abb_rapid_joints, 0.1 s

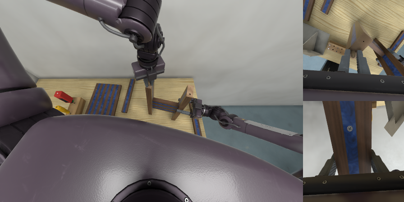R joints 58 58 -115 93 20 54 52, 388 -89 231, 0 100 -4, -100 0 0, 64. L joints 135 30 -117 126 -65 29 38, 371 92 415, 0 0 -100, 57 -82 0, 14. Torso joints 822. Base. Camera 115 13 791, 42 11 -90, 25 -97 0
T_ROB_R: MoveAbsJ [57.7,58.0,-115.2,92.9,20.2,53.8,52.4], vmax, fine, tool0;
T_ROB_R: g_MoveTo 63.8;
T_ROB_L: MoveAbsJ [134.8,29.6,-117.3,125.9,-64.8,28.8,38.4], vmax, fine, tool0;
T_ROB_L: g_MoveTo 14.0;
Set_torso [822.2];
Set_base [0.0,0.0,0.0];

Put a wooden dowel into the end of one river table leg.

T_ROB_R: MoveAbsJ [58.4,57.9,-115.8,93.3,19.4,53.0,51.9], vmax, fine, tool0;
T_ROB_R: g_MoveTo 53.8;
T_ROB_L: MoveAbsJ [136.3,30.2,-116.3,125.7,-66.0,30.9,37.8], vmax, fine, tool0;
